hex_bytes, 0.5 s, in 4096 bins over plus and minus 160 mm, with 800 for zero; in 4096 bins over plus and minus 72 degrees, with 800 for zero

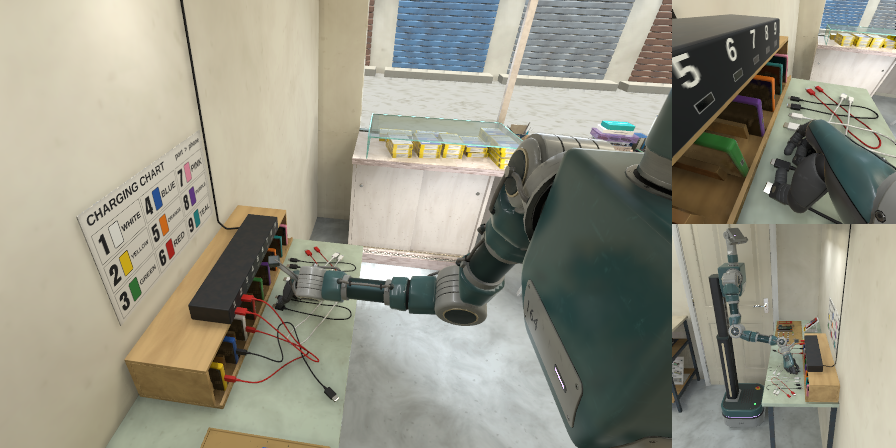R -126 731 755, -53 85 7, 22 5 98, 10, tips 18 29 106, 17 65 108, 6 43 74, -10 40 66, -21 39 59. Base. Camera 731, 2 54 84, 100 -3 0

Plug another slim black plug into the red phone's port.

7E78E88187DD8007E9E3080C7F97FF800800800800800800800800800800800800800800800
